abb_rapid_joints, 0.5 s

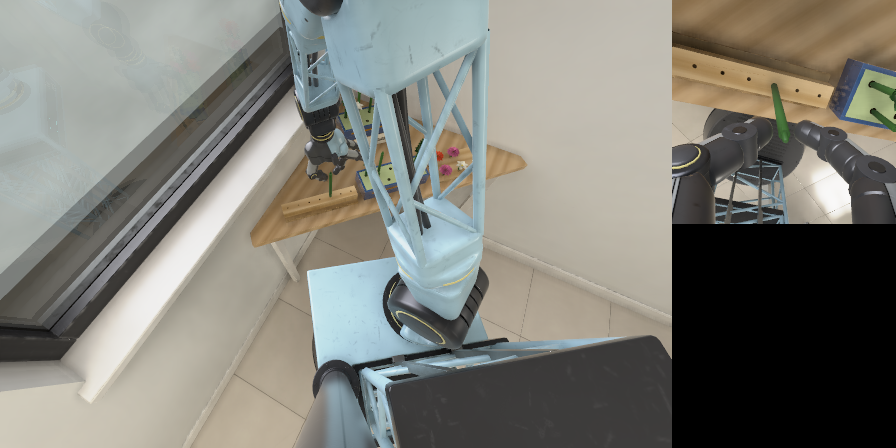R joints -45 22 -29 133 9 28 80, 505 130 973, 4 -10 -99, 35 -93 10, 18, tips 0 -22 175, 30 123 158, 0 19 178, -30 125 157. Torso joints 538. Camera 0 194 1667, 42 -7 -90, -16 -99 0
MoveAbsJ [-45.5,21.7,-29.0,132.6,9.3,28.1,79.6], vmax, fine, tool0;
g_MoveTo 18.0;
Set_thumb [0.0,-22.1,175.4];
Set_index [30.3,123.3,158.3];
Set_middle [0.0,19.2,178.1];
Set_ring [-30.3,124.7,156.8];
Set_torso [537.6];

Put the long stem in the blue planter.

MoveAbsJ [-45.2,21.8,-28.8,132.7,9.5,27.7,79.4], vmax, fine, tool0;
g_MoveTo 0.0;
Set_thumb [0.0,-13.6,176.1];
Set_index [30.3,125.0,157.5];
Set_middle [0.0,9.3,178.2];
Set_ring [-30.3,124.6,156.4];
